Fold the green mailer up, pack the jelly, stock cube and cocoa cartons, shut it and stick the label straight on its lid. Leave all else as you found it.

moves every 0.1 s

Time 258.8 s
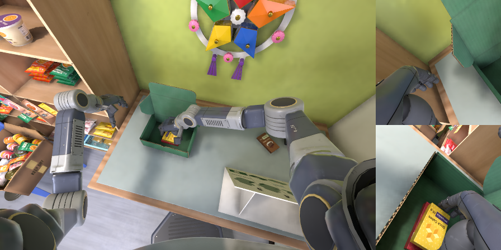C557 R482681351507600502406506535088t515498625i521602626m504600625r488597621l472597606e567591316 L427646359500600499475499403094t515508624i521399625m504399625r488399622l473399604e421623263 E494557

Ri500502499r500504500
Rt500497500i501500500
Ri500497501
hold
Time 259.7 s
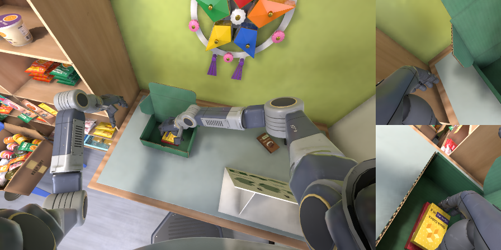C557 R482681351507600502406506535093t515493624i521601626m504601625r487601621l472599605e567591316 L427646359500600499475499403094t515508624i521399625m504399625r488399622l473399604e421623263 E494557

hold
R501499499
hold
R501497499
R501490498500499500500
R501481498500498501500
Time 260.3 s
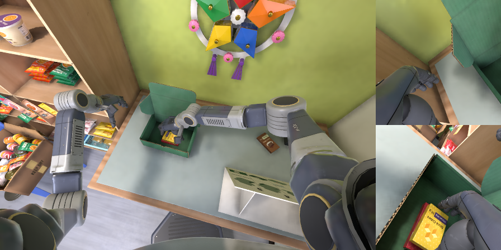C557 R482679351507600502406506534093t515493624i521601626m504601625r487601621l472599605e568590317 L427646359500600499475499403094t515508624i521399625m504399625r488399622l473399604e421623263 E494557

R501469499499498503500
R502462498499499503500e515483504
R508465492499502503500e520481502
R516473485499507502500
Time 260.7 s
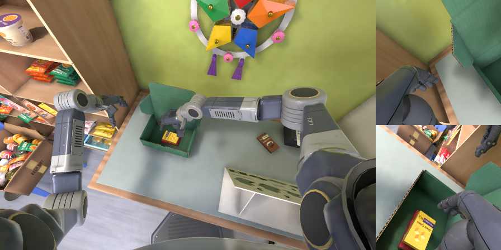C557 R484664349502600501406502535093t515493624i521601626m504601625r487601621l472599605e575584318 L427646359500600499475499403094t515508624i521399625m504399625r488399622l473399604e421623263 E494557

R526482475499513501500
R534489466499517501500
R537493463499519501500
R536495464500520500500
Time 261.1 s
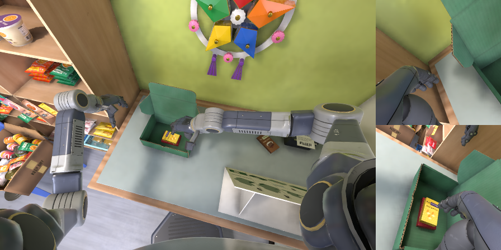C557 R497659337501600500416501555093t515493624i521601626m504601625r487601621l472599605e593586308 L427646359500600499475499403094t515508624i521399625m504399625r488399622l473399604e421623263 E494557

R529497471500517500500
R520498479499513500500
R511491488499509499500
R505480496499507499500
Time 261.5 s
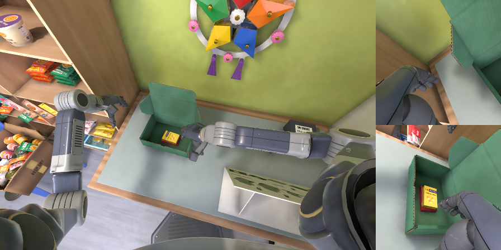C557 R506656328500600500430500571093t515493624i521601626m504601625r487601621l472599605e601595295 L427646359500600499475499403094t515508624i521399625m504399625r488399622l473399604e421623263 E494557

R505467500498510499500
R510457501497514499500e502488508
R517454501497517499500
R525456503496519499500
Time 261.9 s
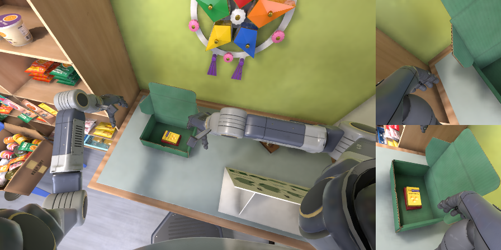C557 R512637329501600496449504586093t515493624i521601626m504601625r487601621l472599605e603591296 L427646359500600499475499403094t515508624i521399625m504399625r488399622l473399604e421623263 E494557

R534462505496520499500t500504501i500501500m500498501
R542469507496520499500t500501500m500500501e518485488
R548479509496521499500t500504501m500499501e521486481
R551487509496520499500t500508502i500498501m500497500e521490475
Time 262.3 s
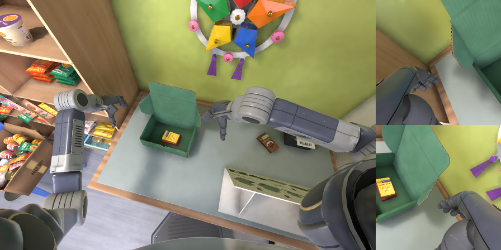C557 R531625333499599490478510597089t515496625i521600626m504600626r487601621l472599605e611585290 L427646359500600499475499403094t515508624i521399625m504399625r488399622l473399604e421623263 E494557

R552495509496519499500t500499500i500502500m499500500e519494471
R552501509497519499500t500505501i500499500m500499500e517497469
R552506509497518499500t500512501i500495501m500498500e514499469
R551510508497518499500t500496498i500501499m500501499r500499500l500501500e510501471
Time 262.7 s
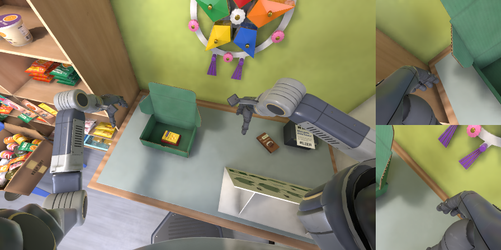C557 R554626337496599485506515599075t515506627i521594628m504598626r487601621l472599605e618583276 L427646359500600499475499403094t515508624i521399625m504399625r488399622l473399604e421623263 E494557

R550513508497518499500t500494499m500501500e507502475
R549517508497517499500t500489498i501509497m500502500e505503478
R548520508497517499500e502505482
R547523508497517499500t500498499i500504498e500506486
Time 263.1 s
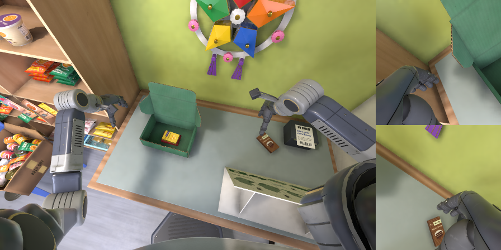C557 R576634341493598482532520593089t515494625i521598627m504600625r488600621l472600605e621585265 L427645359500600499475499403094t515508624i521399625m504399625r488399622l473399604e420623263 E494557

R545526507497517499500t500502501i500504499m500499500e498507490
R543528507498518498500t500510502i500501500m500497500e497508495
R540532507498520498500t500501500i500503499m499500500
R537535506497520499500t500506501i499500500m500499500
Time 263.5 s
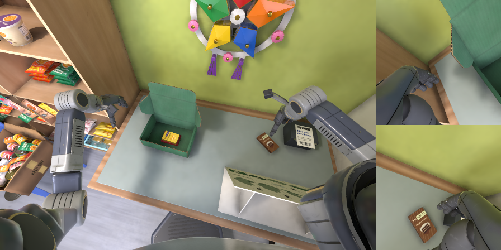C557 R594648344489597480558523578084t515499626i521598626m504598625r488600621l472600605e620589262 L427646359500600499475499403094t515508624i521399625m504399625r488399622l473399604e420623263 E494557

R530538505496521499500t500512501i500496501m500497500
R523539503497521499500t500516501i500495501m500496500e490514512
R514532501498518499500t500510500i500496501m500497500
R506521500498513499500t500484498i500505498m500504500
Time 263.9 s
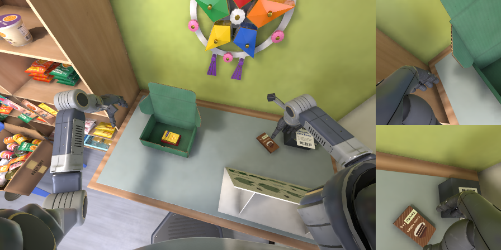C557 R603663346483596479578527557067t515513627i521594627m504595625r488600621l472600605e615595265 L427646359500600499475499403094t515508624i521399625m504399625r488399622l473399604e420623263 E494557

R501510499499506499500
Ri501507498
hold
hold
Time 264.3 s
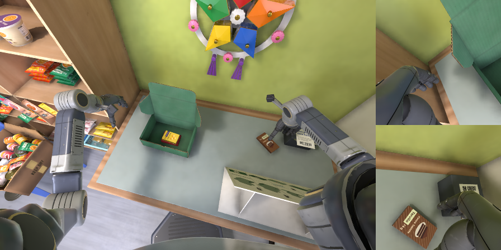C557 R603665346483596479579526555090t515494625i521600626m504599625r488600621l472600605e614597267 L427646359500600499475499403094t515508624i521399625m504399625r488399622l473399604e420623263 E494557

hold
hold
R498499500i500502499
hold
hold
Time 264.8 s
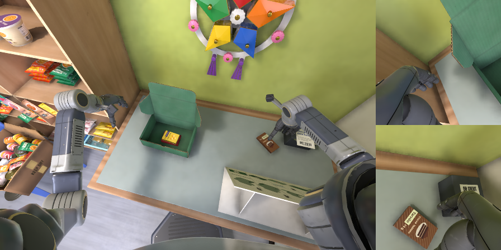C557 R603665346483596479579526555089t515494625i521597627m504599625r488600621l472600605e614597267 L427646359500600499475499403094t515508624i521399625m504399625r488399622l473399604e420623263 E494557

R499499499
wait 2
Re504491504
Re511477510
Re514467515
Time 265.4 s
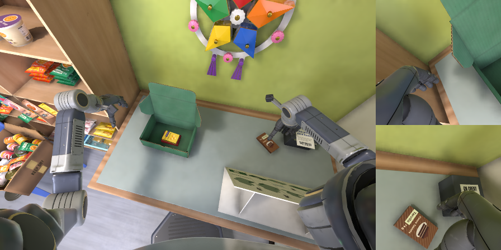C557 R603665346483596479579526555089t515494625i521597627m504599625r488600621l472600605e617592269 L427646359500600499475499403094t515508624i521399625m504399625r488399622l473399604e421623263 E494557

Re512464517
Re509462518
Re505463521
R499499499e502463522
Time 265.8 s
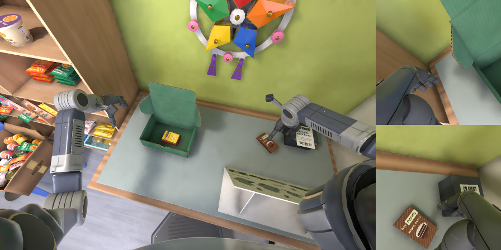C557 R603665346483596479579526555089t515494625i521597627m504599625r488600621l472600605e621576276 L427646359500600499475499403094t515508624i521399625m504399625r488399622l473399604e420623263 E494557

Re498463524
Re495466523
hold
R500499499e498495505
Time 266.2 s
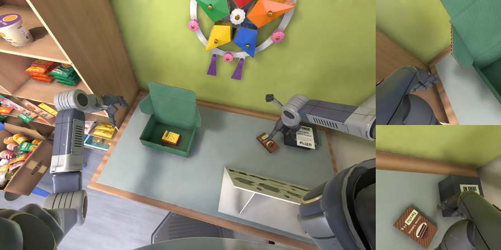C557 R603665346483596479579526555089t515494625i521597627m504599625r488600621l472600605e620563284 L427646359500600499475499403094t515508624i521399625m504399625r488399622l473399604e421623263 E494557

Re499499502
hold
hold
R499505498501500497500
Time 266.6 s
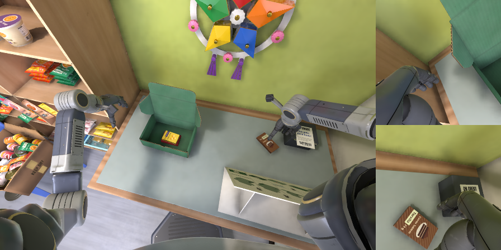C557 R603665346483596479579526555089t515494625i521597627m504599625r488600621l472600605e620562285 L427646359500600499475499403094t515508624i521399625m504399625r488399622l473399604e420623263 E494557

R498511498502500493500e496514505
R497519497502499488500e494527504
R498524497503499485500e491537503
R498525497504499485500e487534508
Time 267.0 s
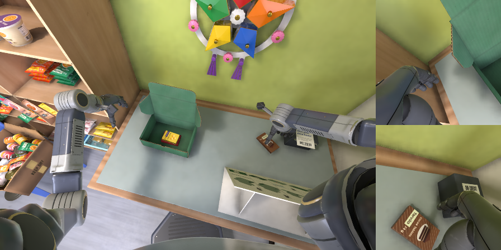C557 R603673345499598482582511556089t515494625i521597627m504599625r488600621l472600605e617573286 L427646359500600499475499403094t515508624i521399625m504399625r488399622l473399604e420623263 E494557

R498524497504499486500e486531508
R498522498502499491500e488529502
R498520498501499496500t500502500i500503499m500498500r500498500l500499500
R499515498i500502499l500499501
